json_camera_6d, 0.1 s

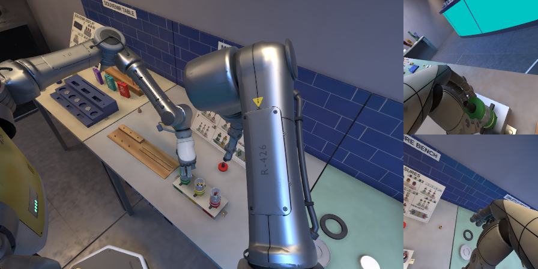R 105 20 528, -1 70 72, 87 -35 35, 104, tips 9 -10 133, 25 112 135, 7 113 135, -11 113 131. L -68 146 959, 0 70 71, -25 -69 68, 36, tips 14 -24 134, 25 -76 135, 6 -76 135, -11 -47 60. Base. Camera 892, 1 -70 -72
{"right": {"position": [0.105, 0.020, 0.528], "rotation": [-0.496, -0.625, 0.603, 0.868, -0.350, 0.351], "gripper": 0.104, "thumb": [0.009, -0.010, 0.133], "index": [0.025, 0.112, 0.135], "middle": [0.007, 0.113, 0.135], "ring": [-0.011, 0.113, 0.131]}, "left": {"position": [-0.068, 0.146, 0.959], "rotation": [-0.968, 0.177, -0.179, -0.252, -0.692, 0.677], "gripper": 0.036, "thumb": [0.014, -0.024, 0.134], "index": [0.025, -0.076, 0.135], "middle": [0.006, -0.076, 0.135], "ring": [-0.011, -0.047, 0.060]}, "base": [0.000, 0.000, 0.000]}

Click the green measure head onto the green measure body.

{"right": {"position": [0.105, 0.020, 0.528], "rotation": [-0.496, -0.626, 0.602, 0.868, -0.350, 0.351], "gripper": 0.104, "thumb": [0.009, -0.010, 0.133], "index": [0.025, 0.112, 0.135], "middle": [0.007, 0.113, 0.135], "ring": [-0.011, 0.113, 0.131]}, "left": {"position": [-0.068, 0.150, 0.964], "rotation": [-0.968, 0.178, -0.178, -0.252, -0.691, 0.677], "gripper": 0.021, "thumb": [0.014, -0.056, 0.124], "index": [0.023, -0.059, 0.130], "middle": [0.006, -0.061, 0.129], "ring": [-0.011, -0.047, 0.060]}, "base": [0.000, 0.000, 0.000]}
